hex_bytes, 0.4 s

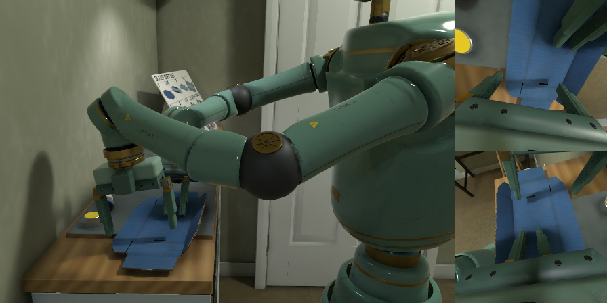R -105 321 703, 0 76 -66, -100 -1 -1, 21. L -155 311 618, 16 99 -1, 99 -16 -5, 110. Base. Camera 349, 0 26 96, 100 -1 0

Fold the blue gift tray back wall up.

800800800800800800CF480E80C86C8768037FF000800800800
